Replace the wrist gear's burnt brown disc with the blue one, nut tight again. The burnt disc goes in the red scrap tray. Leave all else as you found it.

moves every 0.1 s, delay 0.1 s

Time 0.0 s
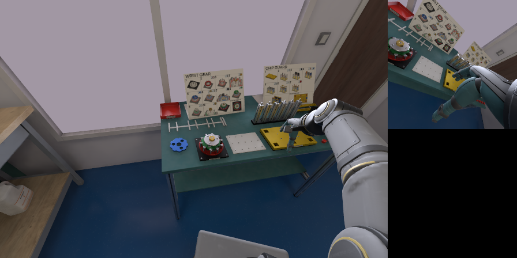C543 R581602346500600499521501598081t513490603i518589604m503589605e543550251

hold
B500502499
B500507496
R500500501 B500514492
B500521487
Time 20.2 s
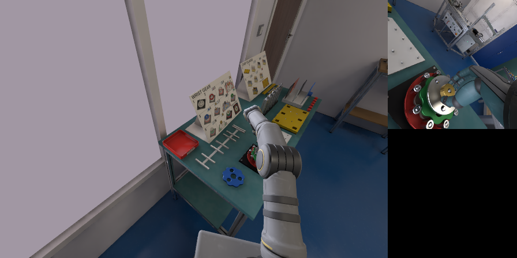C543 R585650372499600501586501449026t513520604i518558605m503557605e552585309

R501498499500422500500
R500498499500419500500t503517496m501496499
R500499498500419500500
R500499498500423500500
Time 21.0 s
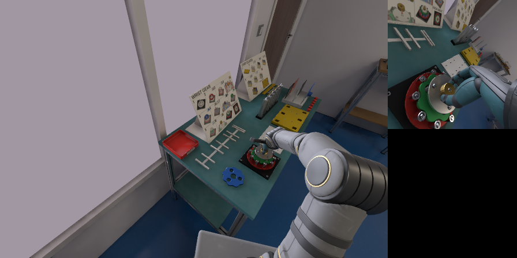C543 R585651372499600496545504589025t515521604i517560605m503558605e561561284

R501499501502431501500
R503496501502426502500
R504495501502422503500i500487497m501492498
R507494501502420503500t502513496
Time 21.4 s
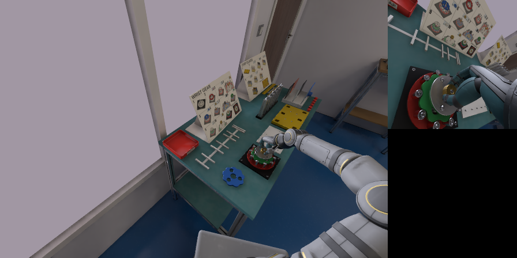C543 R585651372503600496471505596019t513524604i517554604m503556605e588575276

R506495501502420504500
R504496501501424504500t497515496m500496498
R502497500501443504500
Rt493515496i499489497
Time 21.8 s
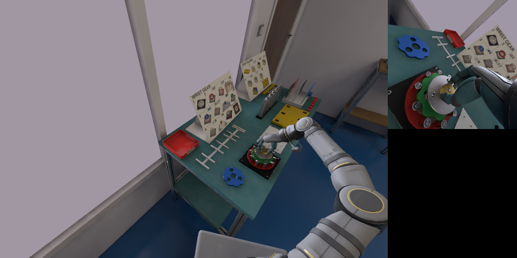C543 R586650373503600499409503542021t518523604i519557605m503556605e597598286

R501499500500485502500
hold
hold
hold
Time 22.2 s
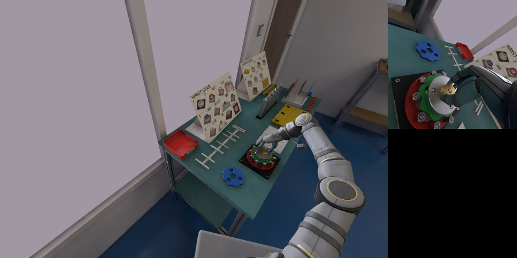C543 R586650373501600500403501522024t516522605i519558606m503558605e592603294

hold
R500500501500500500500t494516495
hold
hold
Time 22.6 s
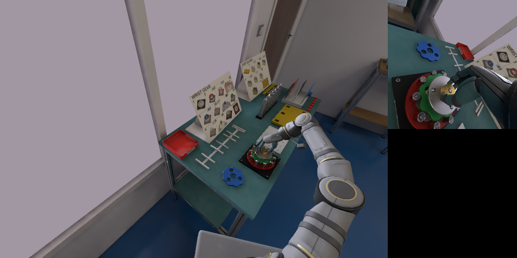C543 R586650373502600500402502522024t515521605i519558606m503558605e591603295

R501500501
Rt496515496i498489497m501494498
Rt498507499i499495499m500497500
R502499502500502501500t501500500i500501500m499500500
R502499502500504501500t500499500m500501500
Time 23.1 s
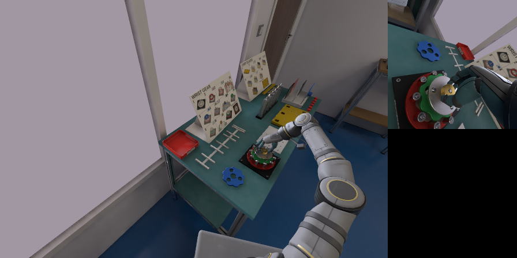C543 R586650373502600500402502522025t514521605i519558606m503558606e592603294

R502499502499507501500t500499500i500501500m500502500
R502499501499524500500t499498500i500501500m500502500
R501499501500546500500t499496500i500503500m500504500
R501499499500565500500t498495499i499505499m500504499
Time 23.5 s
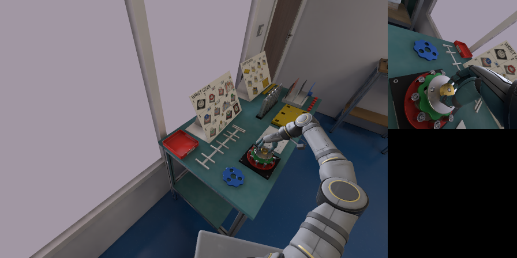C543 R586650373502600500405502530030t515518605i519561606m503560606e593602292

R500499497501576501500m501503499
R498501496501580501500t499498500i499501500
R498504496501581501500t499500500
R500504496501577501500
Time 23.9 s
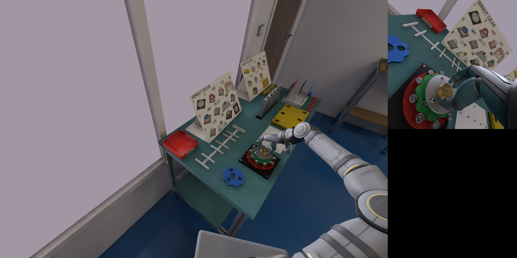C543 R586650373503600497450504587038t513514604i518565605m503564605e595585277

R502500498502570501500
R505497498503565500500i499500500e412459525
R506496499503564500500
R505496501502566499500i499501500
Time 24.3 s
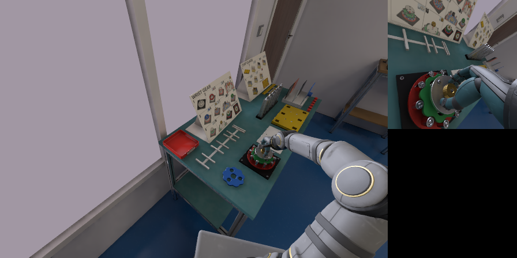C543 R585651372499600496526504596037t513514604i519563605m504564605e571563281

R503495502502570498500
R502495503501575497500
R501496502501579497500
R500497501500582497500
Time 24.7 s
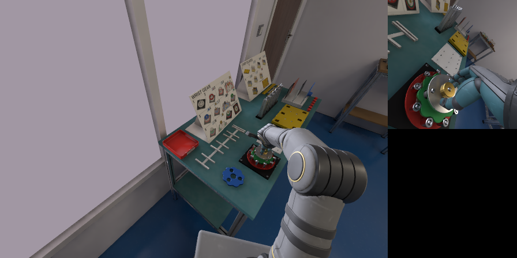C543 R585650372497600498584504554037t513514604i518564605m504564605e553563290

R499498500499582498500
R497499500499581499500
R496500499499568499500
R496501498499545499500
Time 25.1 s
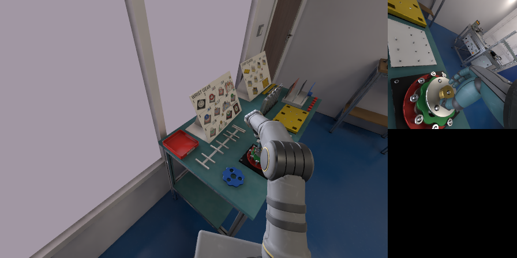C543 R586650372498600501595502468038t512514604i518564605m504564605e549577305

hold
hold
hold
hold
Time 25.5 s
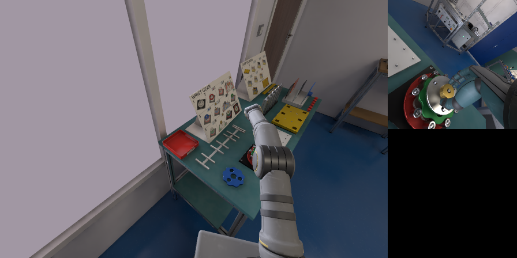C543 R585650372499600501576501435038t512514604i518564605m504564605e550588311

hold
Rt500505500i500495500m500496500
R500500501
R501500501500499501500t500505500i500495500m500496500
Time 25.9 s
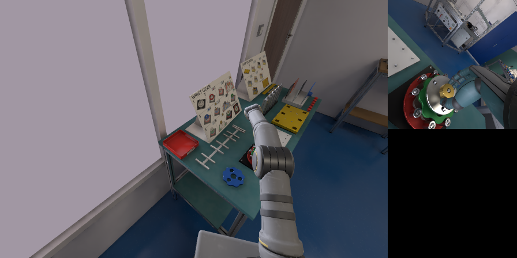C543 R584650372499600501576501434033t513516604i518562605m504562605e550588311

R501500501500498501500t500504500i500495500m500496500
R501500500500496500500t500499500i500499500m500496500
R501500500500490500500t501502499i500498499m500501500
R501500500500470500500t501509498i500494498m500500499e498467482
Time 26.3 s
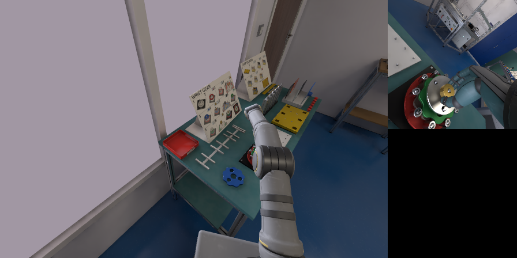C543 R585650372499600501577501437029t512518605i518559606m504558605e550588311

R501499500500448500500t501515497i500490498m500498499
R501499499500431500500t501512498i500493499
R500499498500422500500
R500499497500419500500t500514496i500493498m500497499
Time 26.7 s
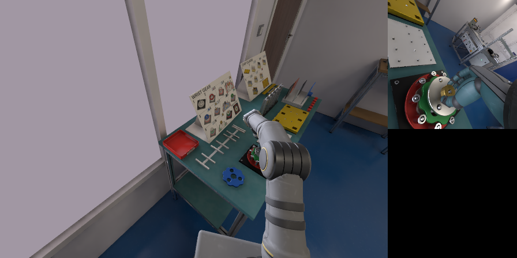C543 R585650373498600500599502485026t514519604i518557605m503558604e550576304

R501499497500419500500t500516496i499492498
R501499497500424500500t499517496
R501500497500430500500
R502500497501435500500t498515496i500491497
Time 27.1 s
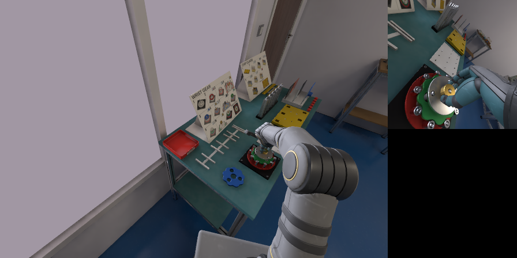C543 R585650372498600498575503566026t515520604i517558605m503558604e553563290

R502501498501438500500i500489497m500496499e568509469
R503501499501440500500
R503500500501437501500t498512497m501494499
R504498501502431502500
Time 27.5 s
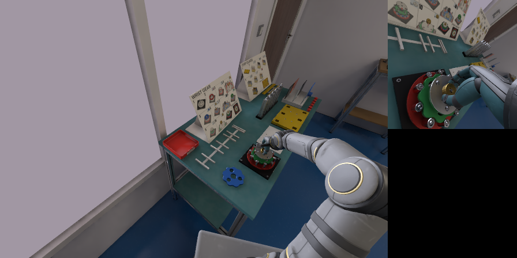C543 R585651372501600496517504598025t513522604i518559605m503560605e570563281

R505496502502425503500
R507494501503421503500t500512497m500493499
R507495501503420503500t499513496
R506496501502421503500t496514496m500496499
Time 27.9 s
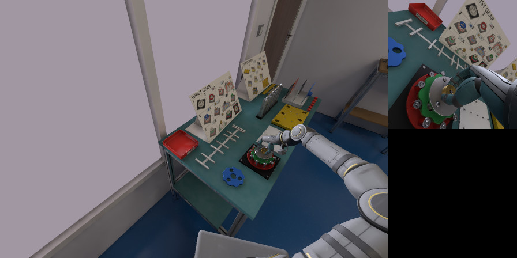C543 R585651373503600496440504580020t516523604i518554604m504556605e595585277

R504498501501434503500
R502499500500457503500t493515495i499491498
hold
R501499500500492501500
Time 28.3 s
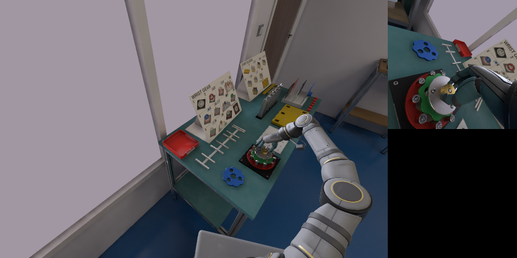C543 R586650373502600499404502526023t516522604i519557605m503558605e593601292

hold
hold
Rt495515495m501492497
R500500501
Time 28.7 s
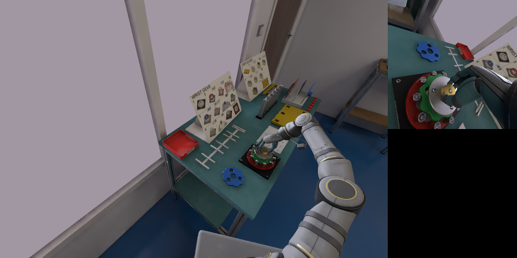C543 R586650373501600499402501522025t514521604i519558606m503559606e591602295

hold
hold
hold
R502499502t497510498i499494499m500496499
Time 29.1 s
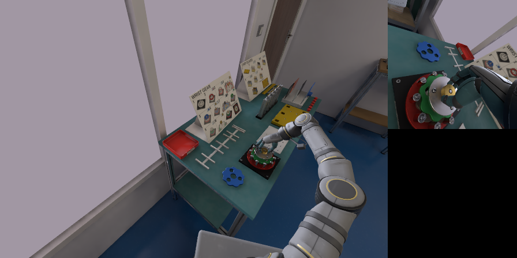C543 R585650373501600499402501522025t513520604i518557606m504558605e591602294

R502499503500502500500t500502500i500499500m500499500
R502499503500504500500t500499500i500501500m500501500
R502499502500510500500t500499500i500501500m500501500
R502499501500530500500t499498500i500501500m500502500
R502499500500552500500t499498500i500501500m500503500
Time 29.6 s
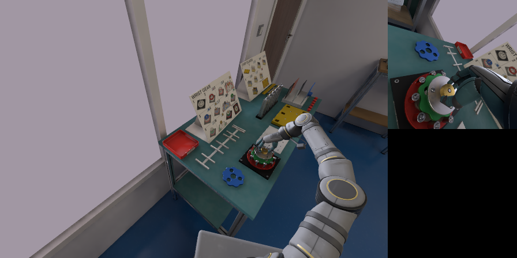C543 R586650373502600500403502526029t514519605i519560606m504560606e592602294

R501499499500570500500t499496500i499505499m500504500
R500500497500578501500i499505499
R499502497501581501500
R499504496501580501500t500499500i499501500
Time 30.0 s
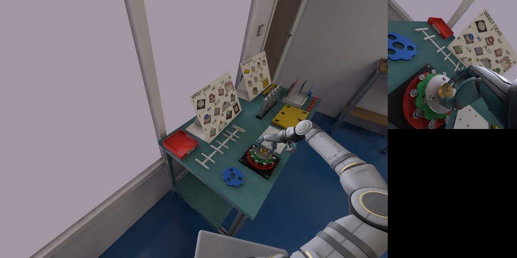C543 R586649373503600498438504578036t513515605i518564605m504563606e596588279

R501502497502574501500i500499500
R503498498503566500500
R505496498503561500500i500499500e416466524
R504496500502561500500
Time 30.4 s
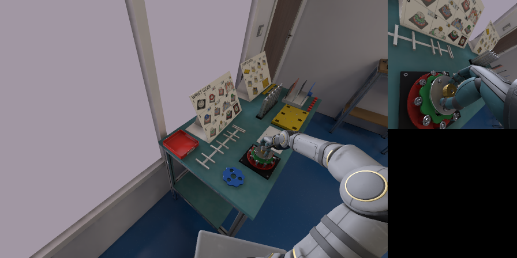C543 R585651372500600496514504599037t513514605i518564605m504563605e575565280

R503495501502563499500m499501500
R502495502501568498500
R502495502501573497500
R502495502501578497500
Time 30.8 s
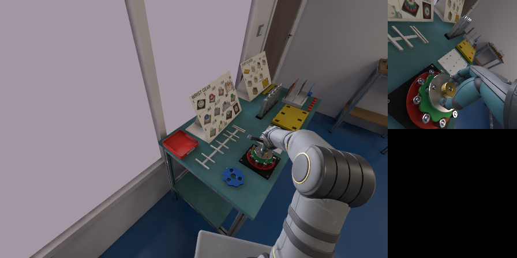C543 R585651371497600497572504569037t513514605i518564605m503564605e554561288

R500497502500581497500
R499498501499581498500
R497500500499580499500
R497500499499568499500m501500500
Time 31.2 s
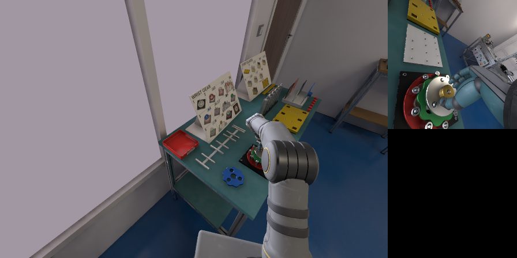C543 R585650372497600501599503490038t513514605i518564605m503564605e547572301

R497501498499545499500
hold
R499500498499509500500
hold
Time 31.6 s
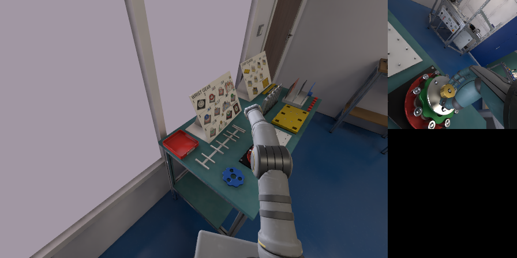C543 R584650372499600501577502436038t513514605i518564605m504564605e548588311

R500500500
hold
R500500500
hold
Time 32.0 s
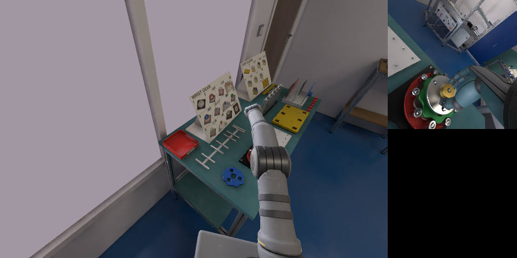C543 R584650372499600501575501434038t513514605i518564605m504564605e549589312

hold
hold
R501499500
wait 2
Rt500503500i500498500m500498500
R501499500t500505500i500495500m500495500
R501500500500499500500t500505500
R501500500500498500500t500505500i500495500m500495500
R501500500500496500500t500502500i500495500m500495500
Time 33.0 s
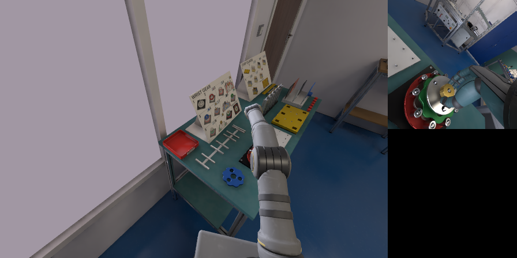C543 R585650372499600501576501435029t513518605i518560605m504560605e549589312

R501499499500490500500t500505499i500497500m500499500e501487493
R502499500500470500500t501512497i500494498m500498499
R502499500500448500500t501517495i499491497m500497498
R501499499500431500500
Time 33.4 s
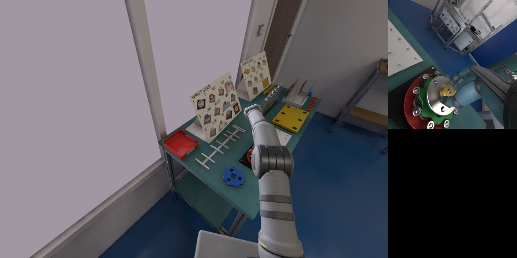C543 R585650372499600501582501443027t513519605i518558605m504558605e549585310

R501499498500422500500t500518496i499491498m500495499
R501499497500419500500
R501499497500419500500i500492498m500496499
R501499497500425500500t499518495
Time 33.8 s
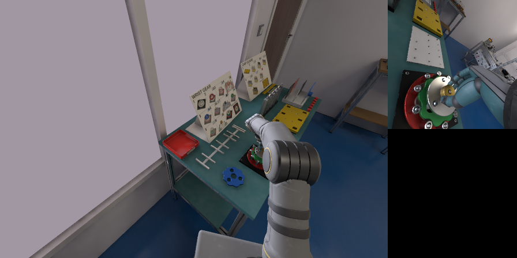C543 R586650372498600499598502518026t514519605i517556605m503557605e548567296

R502500497500431500500
R502500497501436500500
R503501498501440500500
R504501499501442500500t497515496i499489498m501494499e580519470
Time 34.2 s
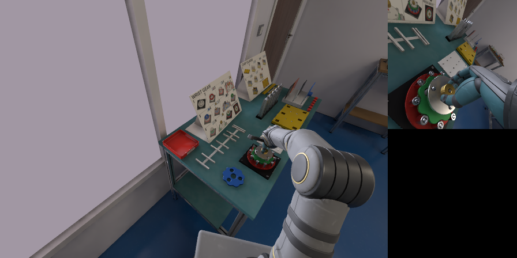C543 R585650372499600497556503583025t515521604i518559605m503558605e557561285

R504500499501440501500e592539469
R504498500502433502500e596562472
R506497501502427502500e584579485
R507496501503422502500
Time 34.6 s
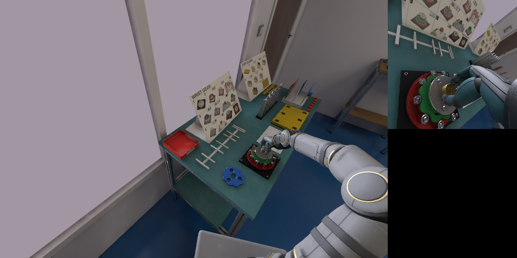C543 R585650372501600495493505600025t513522604i518559605m503559605e582570278

R507497501503420502500
R506498501502420503500
R505499501501430503500
R503500500500453503500t495515495i499488496m500494497
